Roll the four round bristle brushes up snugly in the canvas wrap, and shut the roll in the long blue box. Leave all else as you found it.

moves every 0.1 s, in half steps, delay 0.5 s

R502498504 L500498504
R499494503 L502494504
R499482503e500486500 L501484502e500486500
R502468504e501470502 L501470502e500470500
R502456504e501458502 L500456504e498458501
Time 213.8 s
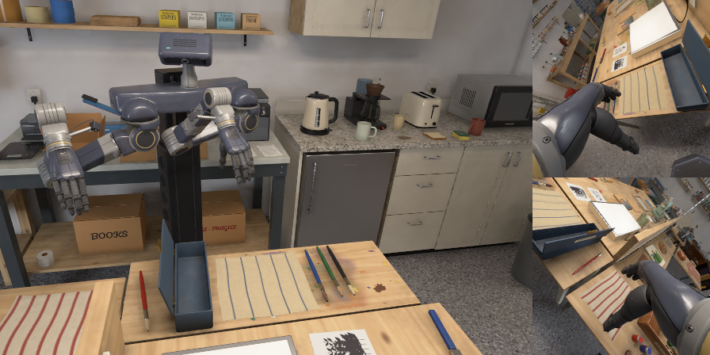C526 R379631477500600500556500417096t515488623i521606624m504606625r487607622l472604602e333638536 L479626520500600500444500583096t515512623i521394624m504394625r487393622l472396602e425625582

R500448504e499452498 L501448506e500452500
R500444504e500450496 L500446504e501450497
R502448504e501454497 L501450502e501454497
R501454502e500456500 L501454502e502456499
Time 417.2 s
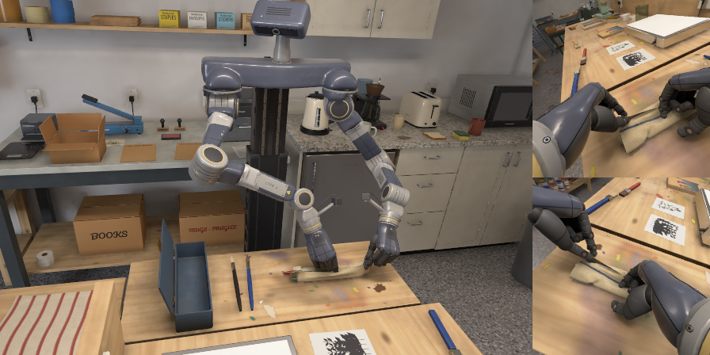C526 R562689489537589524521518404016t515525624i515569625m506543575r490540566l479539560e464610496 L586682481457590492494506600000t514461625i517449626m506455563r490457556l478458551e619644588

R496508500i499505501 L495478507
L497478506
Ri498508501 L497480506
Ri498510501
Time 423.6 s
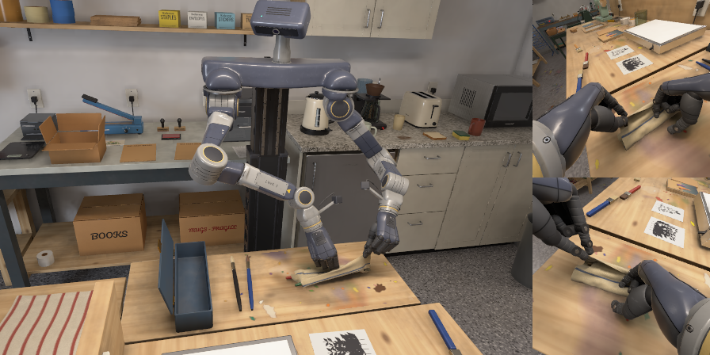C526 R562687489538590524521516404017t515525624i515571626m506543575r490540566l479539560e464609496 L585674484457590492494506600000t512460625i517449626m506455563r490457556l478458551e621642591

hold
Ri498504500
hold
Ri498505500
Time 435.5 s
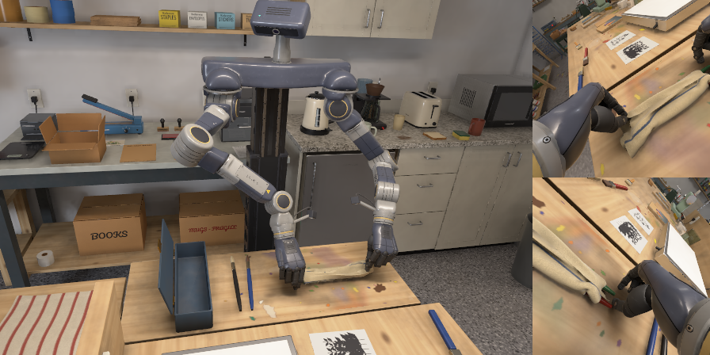C526 R529689468500600500533500406009t515529624i516564625m507544574r490540566l478539559e454594494 L587683481476597496495503600000t512459624i517449626m506455563r490457556l478458551e621642584

R514500506t501511497i501490497m500500497r500500497
R509500504t501510497i501491497l501500497
R504498503m500500497r500500497
Rt501506498i501494498m500500497r500500497l501500498
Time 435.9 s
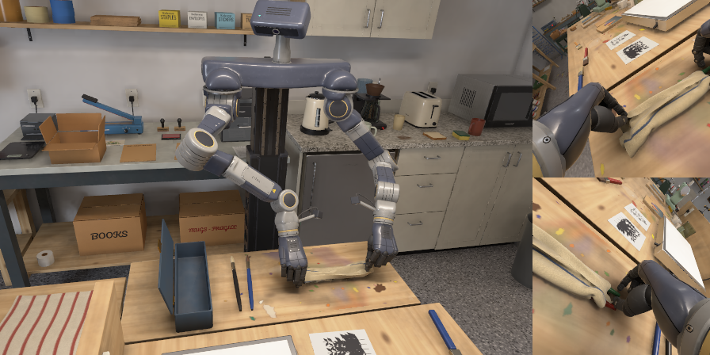C526 R531690470500600500524500403006t515532624i516562625m506544574r490540566l478539559e457597494 L587683481476597496495503600000t512459624i517449626m506455563r490457556l478458551e621642584

Rm500500497l500500498
Rt501508498i501492498m500500497r500500497l500500498
Rm500500497l500500498
Rt501509497m500500497r500501497l500501498
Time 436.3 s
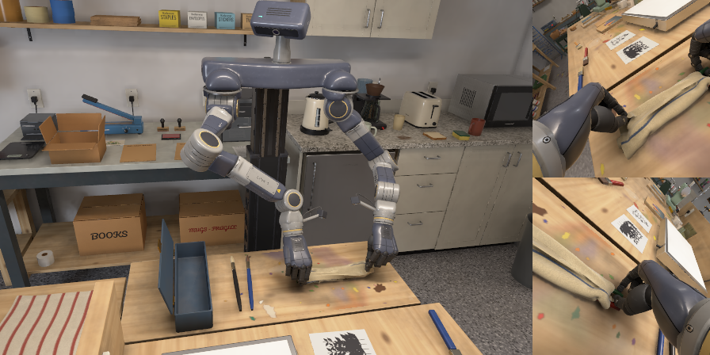C526 R534690471500600500524500403000t515536623i516558624m506544571r490540563l479539556e460597493 L587683481476597496495503600000t512459624i517449626m506455563r490457556l478458551e621642584

Rt501510497i502491497m500500497l500501498
Ri502490497m500500497
Rr500501498l500501499
hold
hold
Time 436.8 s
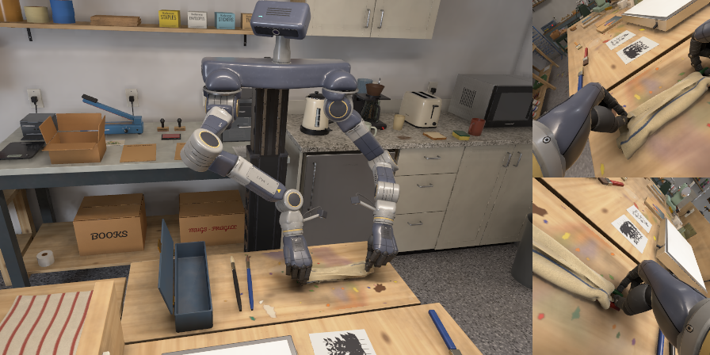C526 R534690471500600500524500403000t515536623i516558625m506544567r490540559l479539554e460597493 L587683481476597496495503600000t512459624i517449626m506455563r490457556l478458551e621642584

Rt501510497m500501499r499502499l500501499
hold
hold
hold
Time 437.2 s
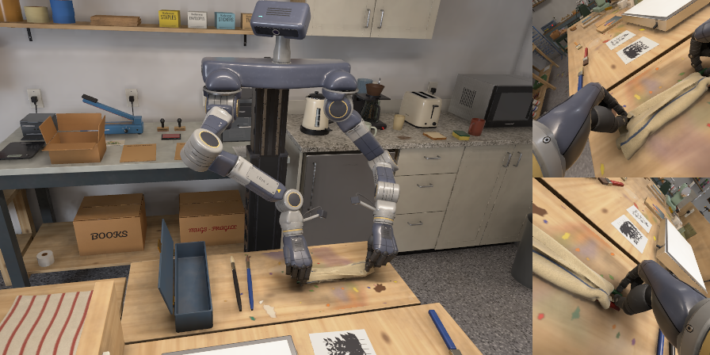C526 R534690471500600500524500403000t516537623i517557625m506544564r490541557l479540552e460597493 L587683481476597496495503600000t512459624i517449626m506455563r490457556l478458551e621642584

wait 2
R494500501
R491500500
R488500499
R488498499
R490498498
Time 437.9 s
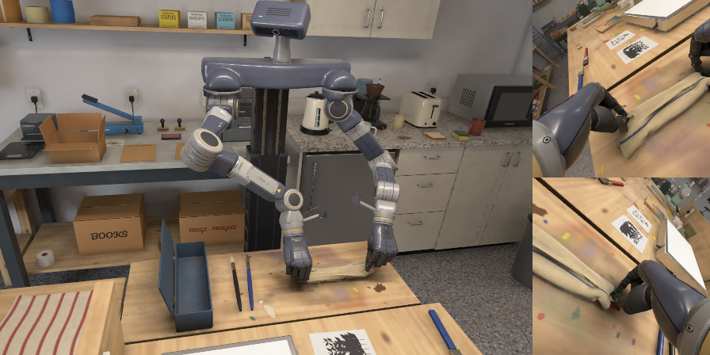C526 R534690471500600500524500403000t516538623i517557625m506545563r490543556l478542551e460597493 L587683481476597496495503600000t512459624i517449626m506455563r490457556l478458551e621642584

R490500498
R488500499
R489500501
R493498499
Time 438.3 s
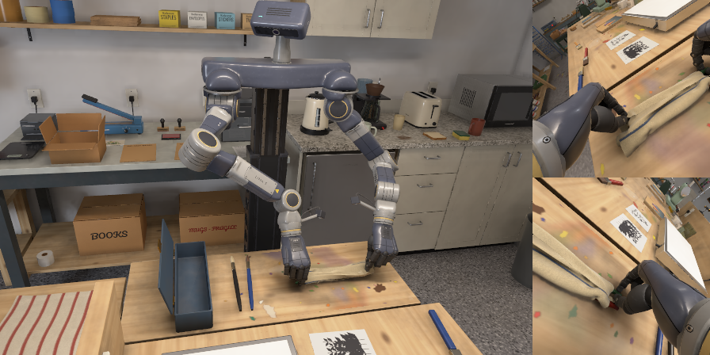C526 R533690470500600500524500403000t516538623i517557625m506545563r490543556l478542551e459597493 L587683481476597496495503600000t512459624i517449626m506455563r490457556l478458551e621642584

hold
R498500501
Rt500505499i500495498
Rt500500501i500499500m500499502r500499502l501499501
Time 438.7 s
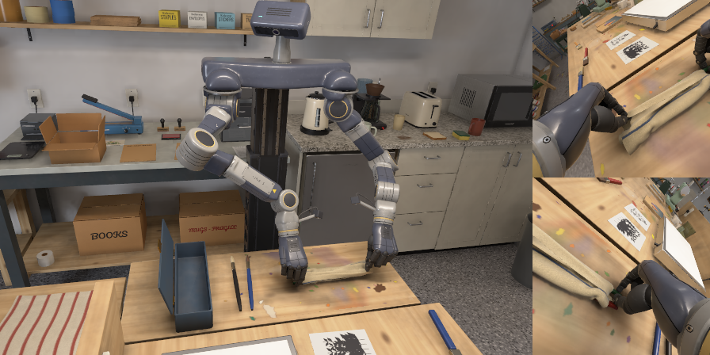C526 R531690470500600500524500403000t516538623i517557625m506545563r490543556l478542551e457597494 L587683481476597496495503600000t512459624i517449626m506455563r490457556l478458551e621642584

Rm500499503r500499503l501499502
Rt500499502i499506502m500499512r500497510l501497509
Rt500500501
Rt500501501
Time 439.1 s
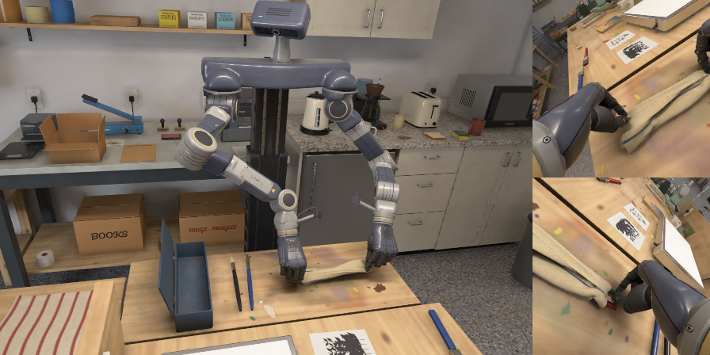C526 R530689470500600500524500403000t516542622i517553624m506545562r490543556l478542551e456597494 L587683481476597496495503600000t512459624i517449626m506455563r490457556l478458551e621642584

Rt500499500i500498500m500500502
Rt500504499i501492498m500500498r500501499l500501499
Rt501509497i502487496m500500497r500500497l501500497
Rt501509497m500500497l501500497
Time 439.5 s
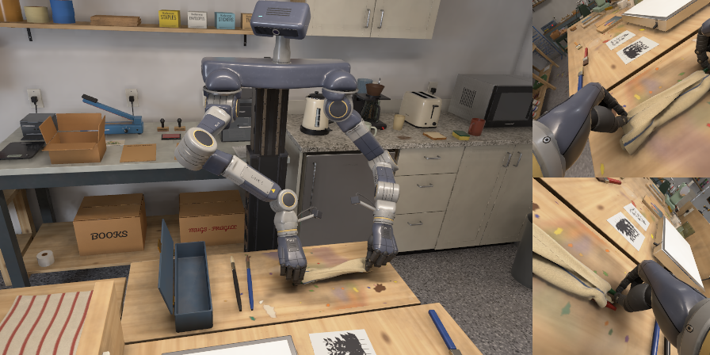C526 R530689470500600500524500403000t515541624i516556625m507543570r490540562l479539556e456597494 L587683481476597496495503600000t512459624i517449626m506455563r490457556l478458551e621642584

Rt501504498i501495498m500500497r500500497l501500497
Rt501505498i501495498m500500497r500500497 L499496503
Rt501506498i501494498m500500497l500500498 L498488505
Rt501508498i501493498m500500497r500501497l500500498 L496478509e507492501
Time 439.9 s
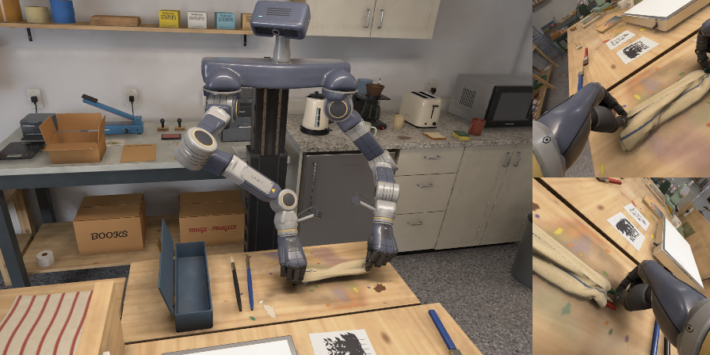C526 R530689470500600500524500403000t515542624i516555625m507544573r490540565l479539559e456597494 L587683481476597496495503600000t512459624i517449626m506455563r490457556l478458551e621642584

Rt500500501i500499501m500500505r500500505l500500504 L496474509e509490500
Rt500500501i500498501 L495474512e507492501
Ri500497501 L493474513e505496502
Rt501504499i501496499 L491476514e504496503
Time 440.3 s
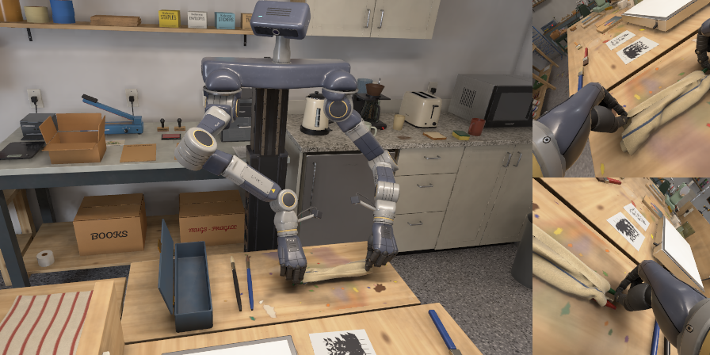C526 R530689470500600500524500403000t515543623i517554624m507544569r490540561l479539556e456597494 L587683481476597496495503600000t512459624i517449626m506455563r490457556l478458551e621642584

Rt501509497i501492497m500500498r500501498l500500499 L491478514e504496503
Rm500500497r500500497l500500497 L490478515
Rt501504499i500498499m500500497 L488478515
Rt501503499i500500501m500500499l500500499 L488478515
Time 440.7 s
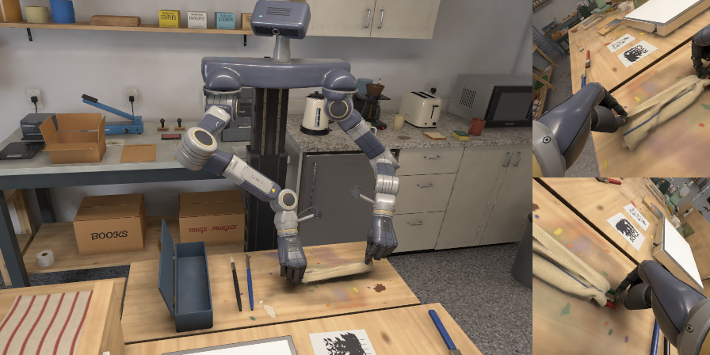C526 R530689470500600500524500403000t514541625i516554626m507544574r490540566l479539559e456597494 L586677483476597496495503600000t512459624i517449626m506455563r490457556l478458551e623641585

Rm500500502r500500501l500500501 L490478515
Rt502512497i502491497 L491480514
Rt502516494i503485494m500500497r500501498l501501498 L494488510
Rm500500497r500500497
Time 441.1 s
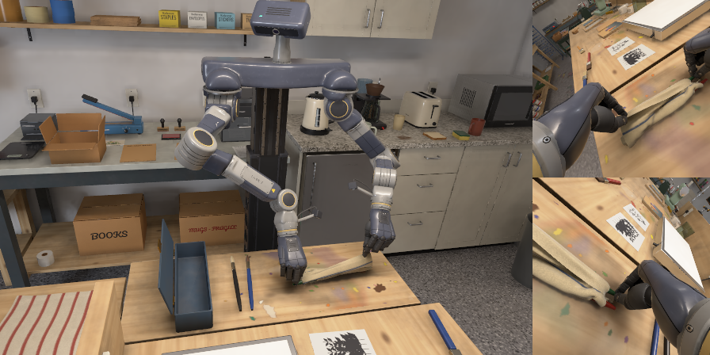C526 R530689469500600500524500403000t514540625i517550625m507544572r490540564l479539558e456597494 L584673486476597496495503600000t512459624i517449626m506455563r490457556l478458551e623640586

R500504504t502512496i501487495m500500497r500500497
Rt502514495i500485494m500500497r500500497l500500498
Rt502512497i500489496l500500498
Rt502510498i502491497m500500497r500501498
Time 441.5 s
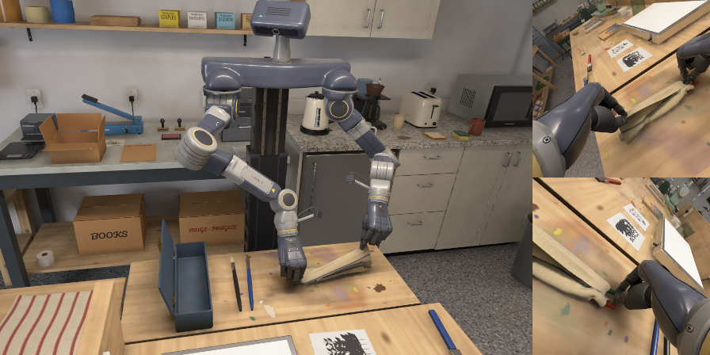C526 R530689469500600500524500403000t514542625i518552626m507544572r490540564l478539558e456597494 L582668489476597495495503600000t512459624i517449626m506455563r490457556l478458551e623640587

hold
Rm499500500r500501500
Rm500500501l500500501
Rt502510497i501489496
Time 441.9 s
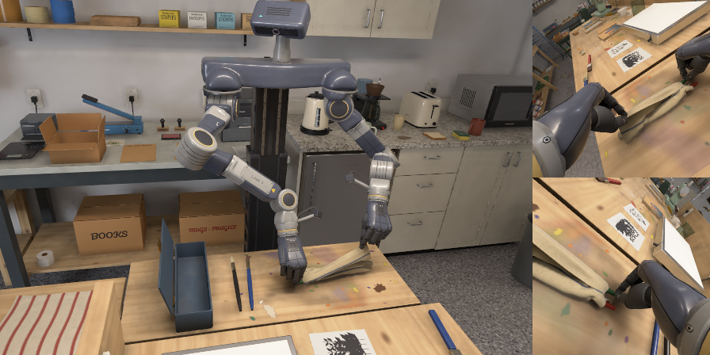C526 R530689470500600500524500403000t513543624i516552626m507544568r490540560l479540555e456597494 L582668489476597496495503600000t512459624i517449626m506455563r490457556l478458551e623640587

Rr500500501
hold
hold
hold
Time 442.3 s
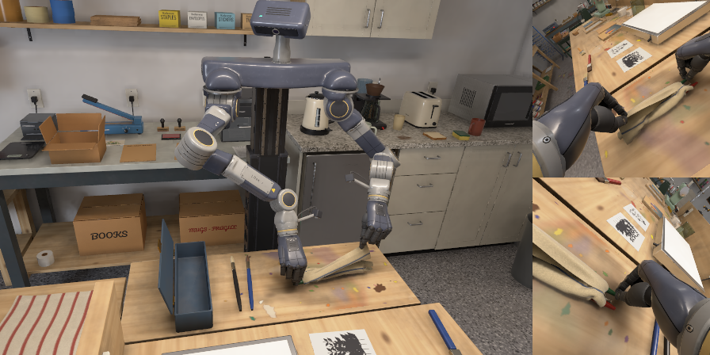C526 R530689470500600500524500403000t513544625i517554626m506544567r490541559l479540554e456597494 L582668489476597496495503600000t512459624i517449626m506455563r490457556l478458551e623640587

hold
hold
hold
hold
hold
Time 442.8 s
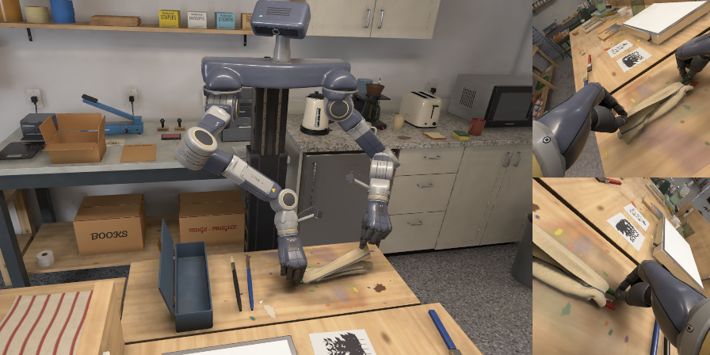C526 R530689470500600500524500403000t513545625i516554626m507544567r490541560l478540554e456597494 L582668489476597496495503600000t512459624i517449626m506455563r490457556l478458551e623640587

hold
hold
hold
hold
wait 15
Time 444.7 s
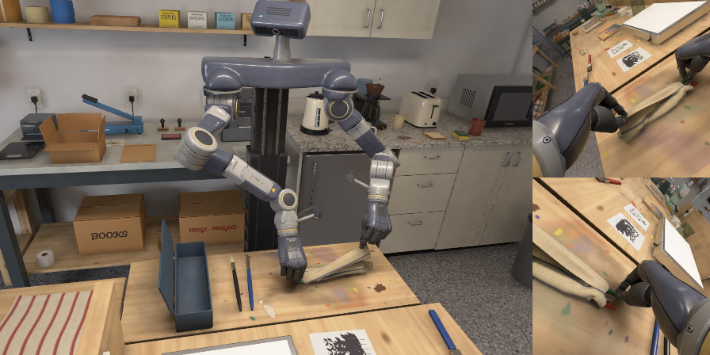C526 R530689470500600500524500403000t513545625i516554626m507544567r490541560l478540554e456597494 L582668489476597496495503600000t512459624i517449626m506455563r490457556l478458551e623640587

hold
hold
hold
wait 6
L488488504
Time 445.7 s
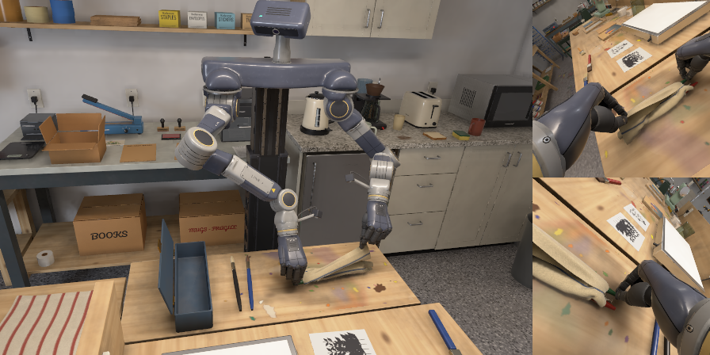C526 R530689470500600500524500403000t513545625i516554626m507544567r490541560l478540554e456597494 L582668489476597496495503600000t512459624i517449626m506455563r490457556l478458551e623640587

L478478509
L474474511499498498500
L473474510501496497500
L472474510503492496500
L472474510503488496500
L472476510503484494500
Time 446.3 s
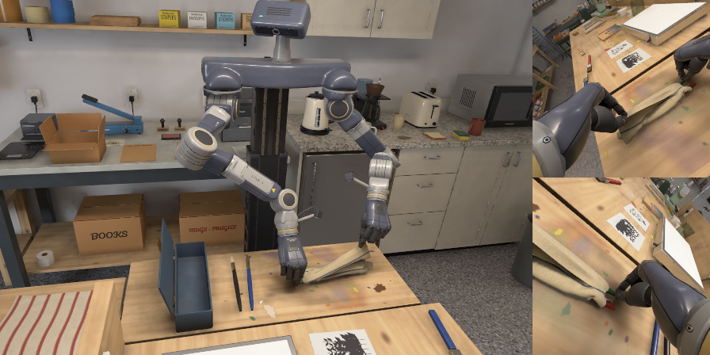C526 R530689470500600500524500403000t513545625i516554626m507544567r490541560l478540554e456597494 L581667489476597496495503600000t512459624i517449626m506455563r490457556l478458551e623640587

L472478510507482492500e500492448
L470478511507480492500e499488437
L472478510506480490500e492490438
L483486507503488494500e492492459
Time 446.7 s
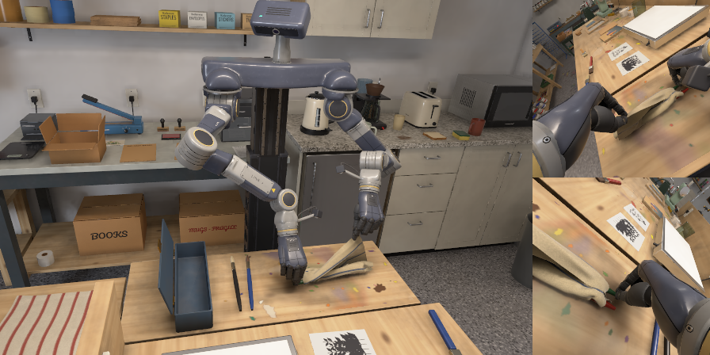C526 R530689470500600500524500403000t513545625i516554626m507544567r490541560l478540554e456597494 L575661491479598495489502599000t512459624i517449626m506455563r490457556l478458551e623640582

hold
hold
L499498503500500500500
hold
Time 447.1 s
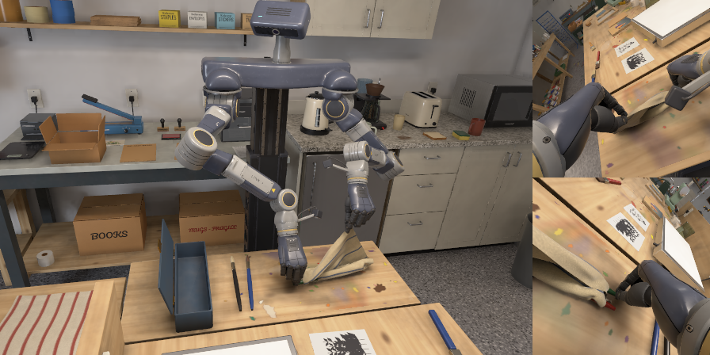C526 R530689470500600500524500403000t513545625i516554626m507544567r490541560l478540554e456597494 L569657493484599497477499597000t512459624i517449626m506455563r490457556l478458551e622639573

L498500501
hold
hold
hold
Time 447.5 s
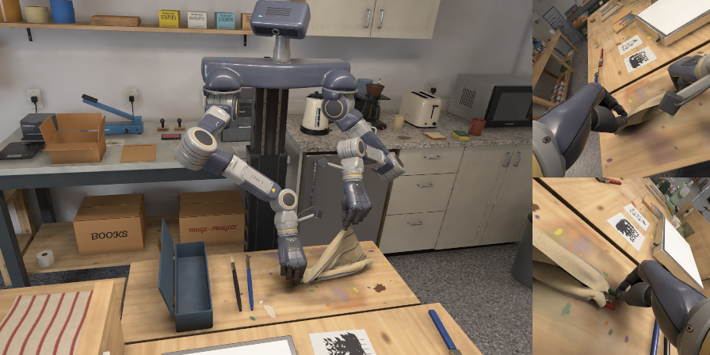C526 R530689470500600500524500403000t513545625i516554626m507544567r490541560l478540554e456597494 L568655494486599497473499596000t512459624i517449626m506455563r490457556l478458551e621638568

hold
hold
hold
hold
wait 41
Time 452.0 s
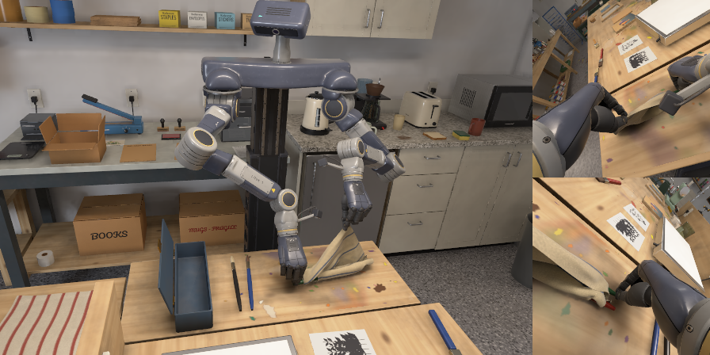C526 R530689470500600500524500403000t513545625i516554626m507544567r490541560l478540554e456597494 L568655494486599497473499596000t512459624i517449626m506455563r490457556l478458551e621638568

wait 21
R497480504
R494458505500496500500e490468498
R481456512500482500500t502506498i501492497m500500502r500500501l501500501e471454501
R466468522500470500500t503501499i501496499m500499504r500500503l500500502e450458508
R459478526500464500500t502493499i500503499m500500506r500500504e444460514
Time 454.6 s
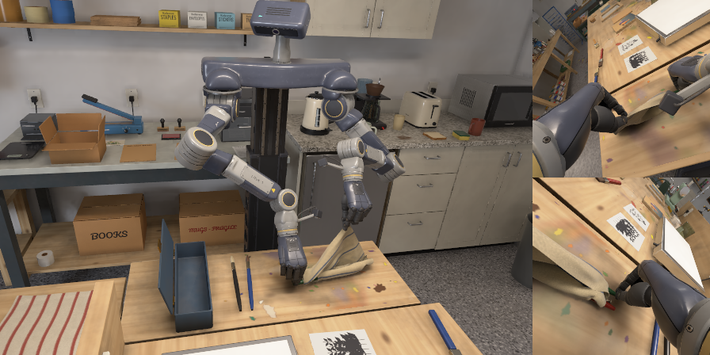C526 R530689470500600500524500403000t513545625i516554626m507544567r490541560l478540554e456597494 L568655494486599497473499596000t512459624i517449626m506455563r490457556l478458551e621638568

R458482524500462500500t502497499i500500499m500500505l500500502
R460486523500462500500t501494499i499504499l500500502
R460486523500462500500r500500502 L498498501
R461486525500462500500t500495500i499505500l500500502 L490490498
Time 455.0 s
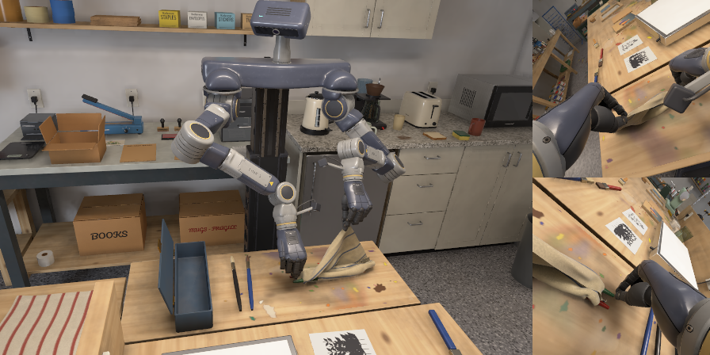C526 R529683471500600500530500405000t513544625i516554626m507544567r490541560l478540555e453591494 L568656494486599497473499596000t512459624i517449626m506455563r490457556l478458551e621638568

R459486526502462499500t500496500i499504500r500499501 L483482498
R458486524502462499500r500499501 L478478496
R462488522500466500500l501499501 L478476496
R477492517500478500500 L479476495
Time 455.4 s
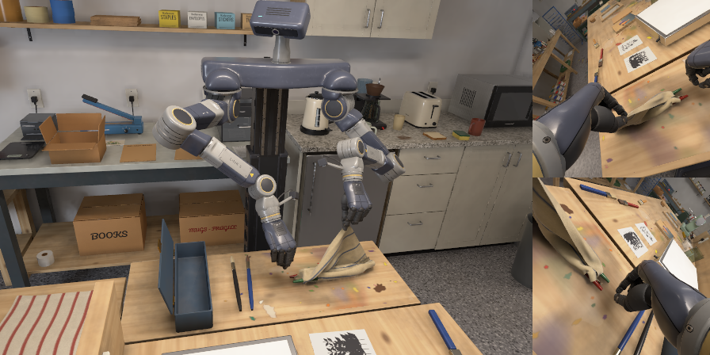C526 R520679476500600500555500417000t515539624i516555625m507544574r490541564l478540557e441582497 L568655494486599497473499596000t512459624i517449626m506455563r490457556l478458551e621638568

L479478495
L479478495
R500500500 L480478497
L488486499
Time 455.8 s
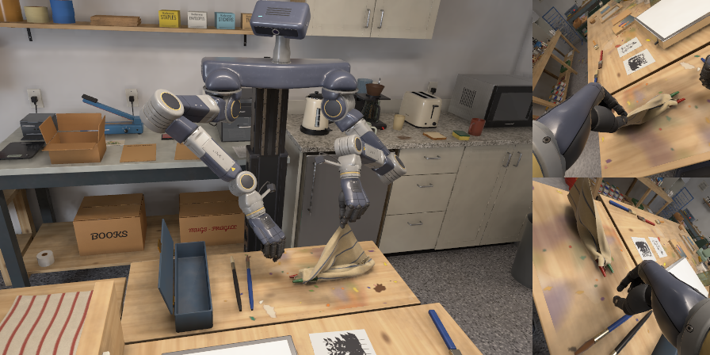C526 R511676481500600500577500436002t515534624i516560625m507544574r490540566l478540559e432572503 L565652493486599497473499596000t512459624i517449626m506455563r490457556l478458551e620637563

hold
L499498503
hold
hold
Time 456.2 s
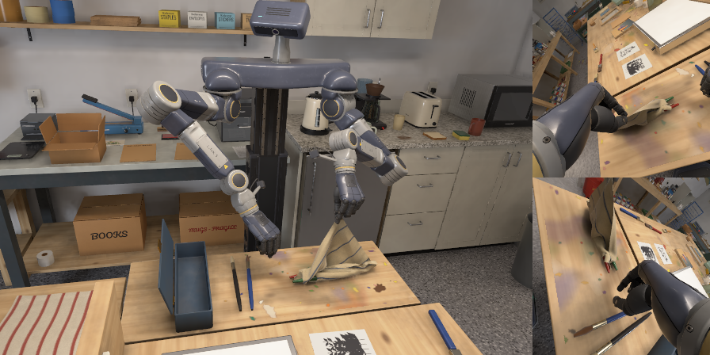C526 R508675483500600500583500444003t515534624i516560625m507544574r490540566l479539560e431569504 L560648491486599497473499596000t512459624i517449626m506455563r490457556l478458551e618635556

hold
R501500502 L501500502
hold
L502500504
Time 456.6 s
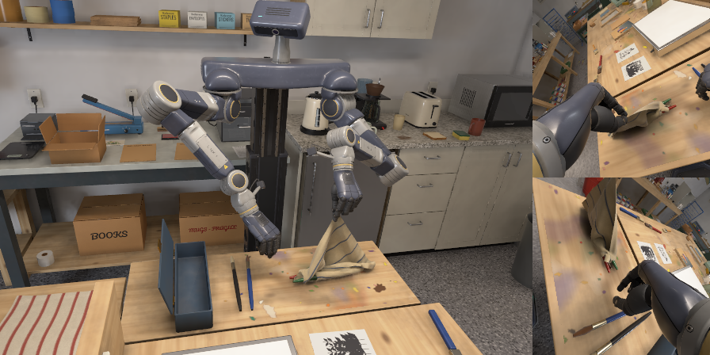C526 R508675482500600500583500444003t515534624i516560625m507544574r490540566l479539560e431569504 L559646491486599497473499596000t512459624i517449626m506455563r490457556l478458551e618634553

hold
L501500502
hold
R501498502
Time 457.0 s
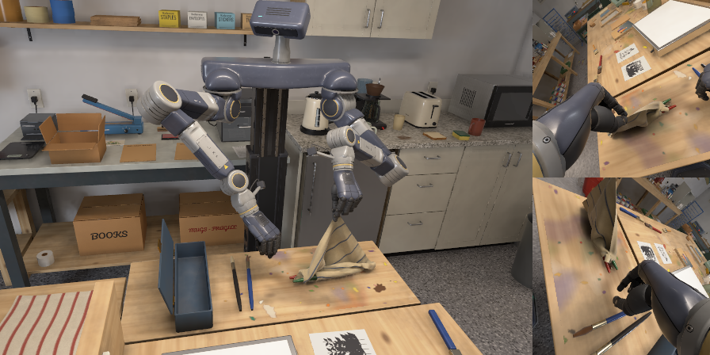C526 R508675482500600500583500444003t515534624i516560625m507544574r490540566l479539560e431569504 L559646491486599497473499596000t512459624i517449626m506455563r490457556l478458551e618634553

hold
hold
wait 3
L499514523e503508519
L499532546e504522543
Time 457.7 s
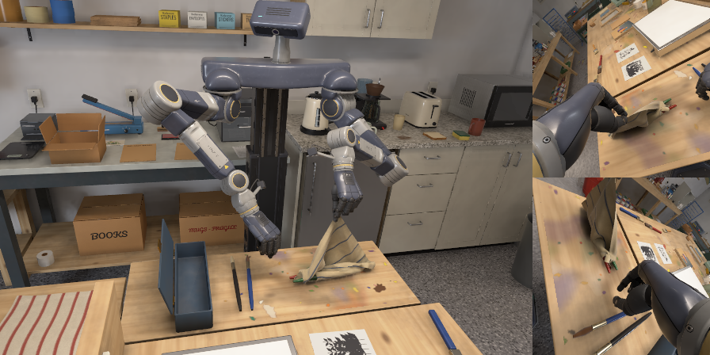C526 R509675482500600500583500444003t515534624i516560625m507544574r490540566l479539560e431569504 L559646491486599497473499596000t512459624i517449626m506455563r490457556l478458551e618634553

L499538555e504528554
L498538553
L498542548
L501546545
L505550540e507512564
L507552535e514502561
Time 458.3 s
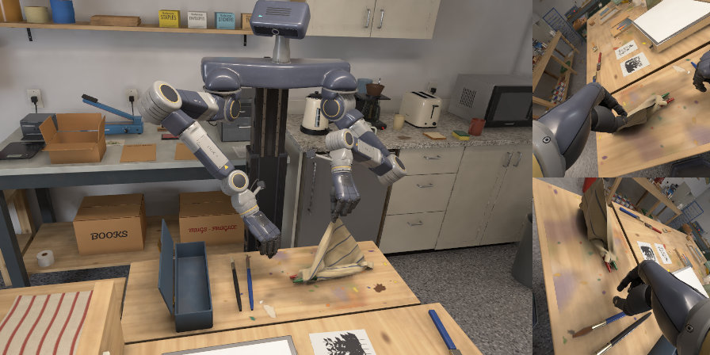C526 R509675482500600500583500444003t515534624i516560625m507544574r490540566l479539560e431569504 L559651497486599497473499596000t512459624i517449626m506455563r490457556l478458551e618636558

L509554529e516494557
L511556526e518488552
L510558524e519484544
L509556522e517484536
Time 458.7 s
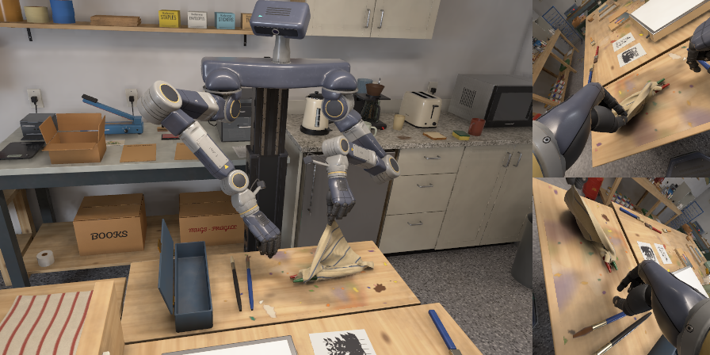C526 R509675482500600500583500444003t515534624i516560625m507544574r490540566l479539560e431569504 L559660507486599497473499596000t512459624i517449626m506455563r490457556l478458551e618642572

L510552519
L508546516
L503540510
L503534505
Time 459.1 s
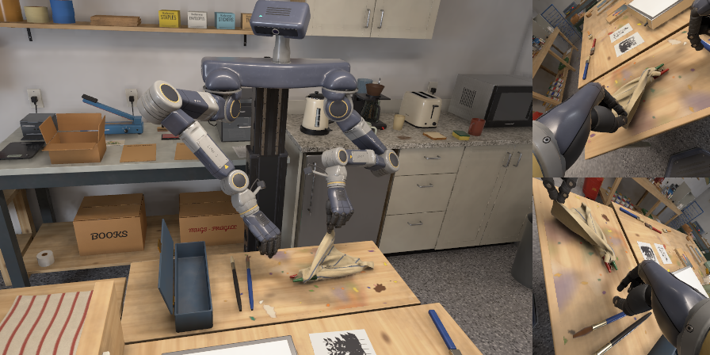C526 R509675482500600500583500444003t515534624i516560625m507544574r490540566l479539560e431569504 L561673513486599497473499596000t512459624i517449626m506455563r490457556l478458551e622641585

L502520504t504492497i501507497m500500503r500501502l500501501
Lt503502499i499497499m500501506r500501503l501502506
L499500503t503509500i499490500m500503509r500502508l501502505
Lt503510501i499489500m500501508r500501505l501502507
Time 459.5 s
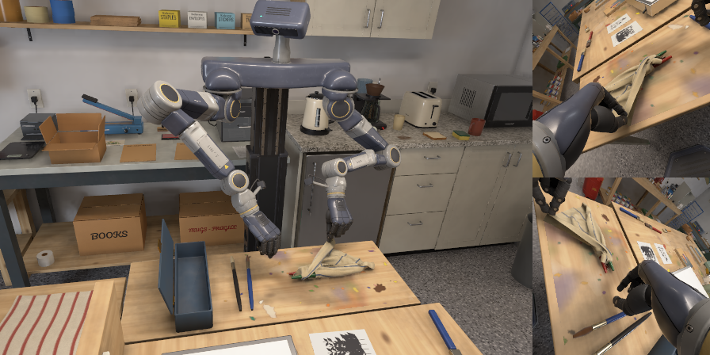C526 R509675482500600500583500444003t515534624i516560625m507544574r490540566l479539560e431569504 L563684516486599497473499596000t512459624i517449626m506455563r490457556l478458551e625638592

Lt502509500i499490500m500501504
Lt500504500i499496500m500500502r500500502l500500503
Lt500501500m500499502r500500502
L501494502r500500502
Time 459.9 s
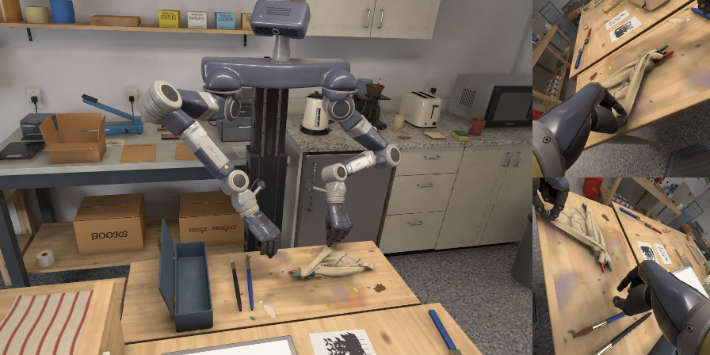C526 R509675482500600500583500444003t515534624i516560625m507544574r490540566l479539560e432569504 L563688516486599497473499596000t514461624i516446625m506457568r490458559l479460555e625638593

L509470504t500499500m500499501r500500502
L520448503t500501500i500499500
L535446486500502496500r500501501
L550454467501504493500t500503500i500497500
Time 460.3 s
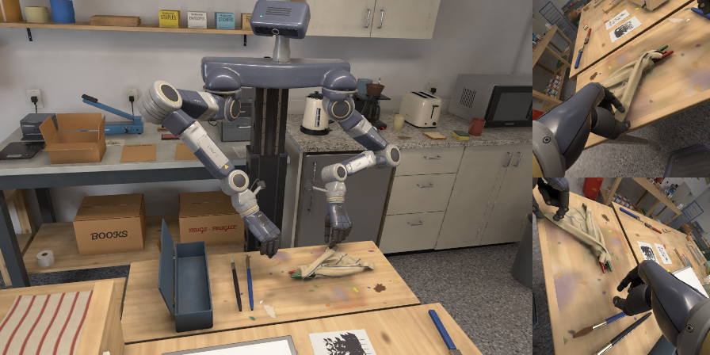C526 R509675482500600500583500444003t515534624i516560625m507544574r490540566l479539560e432569504 L563688516486599497473499596007t515470624i515437625m506457573r490459564l478461559e625638593

L556462452503506492500i500498500
L561466448502506490500t500503500i500497500
L561468445500506491500
L563470444500506491500t500504500i500496500e526458468
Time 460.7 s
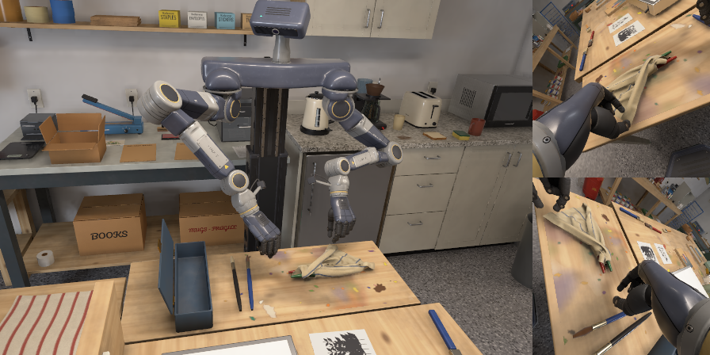C526 R509675482500600500583500444003t515534624i516560625m507544574r490540566l479539560e432569504 L566680516487599497473499596008t515469624i515437625m506456574r490459566l478461559e627636593

L564470446502506490500t500503500
L558470451500504491500
L534480471
L511494492499500498500
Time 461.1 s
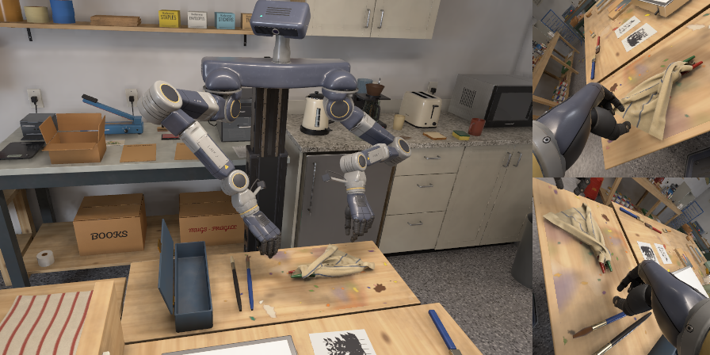C526 R509675482500600500583500444003t515534624i516560625m507544574r490540566l479539560e432569504 L579672505493600499477499597012t515472624i515434625m506456574r490460566l478461559e632630589

hold
hold
R499500503
hold
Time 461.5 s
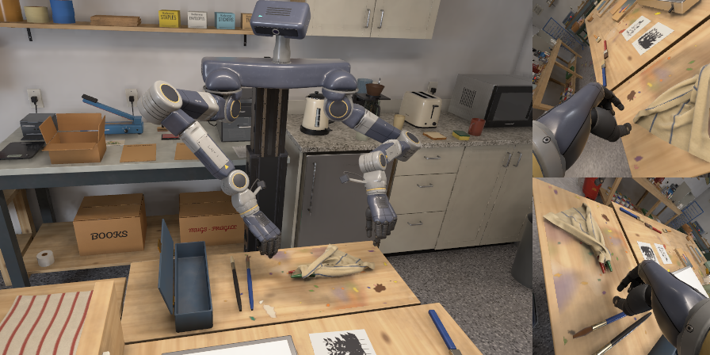C526 R509675482500600500583500444003t515534624i516560625m507544574r490540566l479539560e431569504 L592666494499600500481500598017t515475624i515431625m506456574r490460566l478461559e637621582

L496514497500494500500
L491540491500484500500
L488560486500478500500t500501500i499499500e473542474
L487564484500476500500e470542473
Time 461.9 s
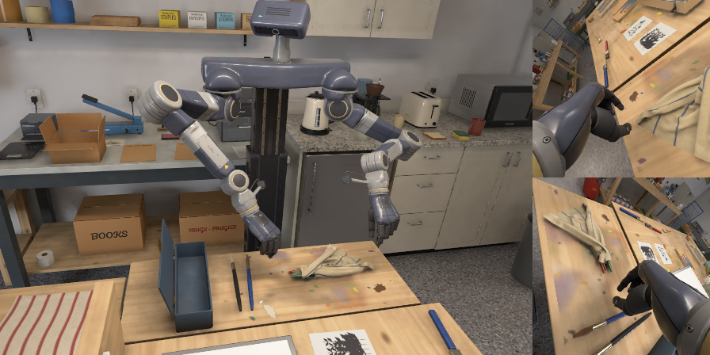C526 R509675482500600500583500444003t515534624i516560625m507544574r490540566l479539560e431569504 L593666494500600500481500598017t515476624i515431625m506456574r490460566l478461559e637620582

L490558489499480498500e472536481
L493548495499488498500
L496540500500494500500
L499536503
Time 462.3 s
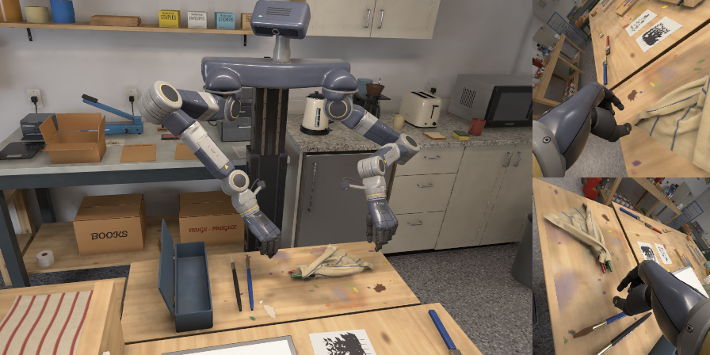C526 R509675482500600500583500444003t515534624i516560625m507544574r490540566l479539560e431569504 L592672492500600500473500596017t515476624i515431625m506456574r490460566l478461559e635624580

L501526502
hold
hold
L499498503t500496500i500504500
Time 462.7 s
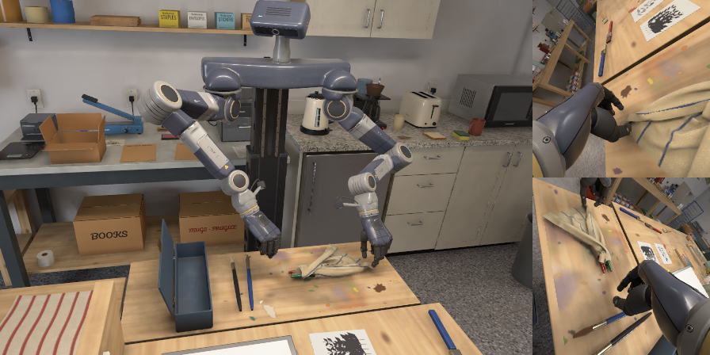C526 R509675482500600500583500444003t515534624i516560625m507544574r490540566l479539560e431569504 L590684489500600500462500592018t515476624i515430625m506456574r490460566l478461559e630632577

Lt500495500i500505500
Lt500495500i500505500
Lt500495500i500505500
Lt500496500i500505500
